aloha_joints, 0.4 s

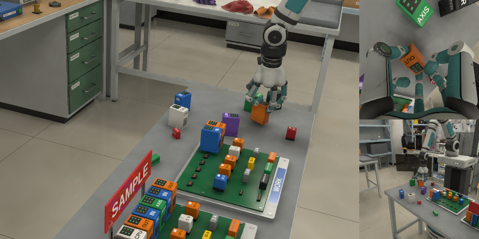R joints 6 26 132 -14 25 -148, 428 -63 58, -4 -10 -99, -90 43 0, 42, tips 0 -49 146, 26 -9 109, 11 15 147, -11 15 147, -25 -8 108. Torso joints 712. Base. Camera 300 1332 685, 25 -85 -46, -94 -32 8
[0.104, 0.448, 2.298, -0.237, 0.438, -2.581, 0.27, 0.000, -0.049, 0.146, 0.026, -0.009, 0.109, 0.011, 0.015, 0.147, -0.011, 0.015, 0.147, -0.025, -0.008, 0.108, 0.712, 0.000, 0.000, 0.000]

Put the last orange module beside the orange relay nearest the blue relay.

[-0.014, 0.356, 2.269, -0.120, 0.600, -2.158, 0.17, 0.000, -0.044, 0.145, 0.026, -0.009, 0.109, 0.010, 0.012, 0.146, -0.010, 0.012, 0.145, -0.026, -0.008, 0.109, 0.712, 0.000, 0.000, 0.000]
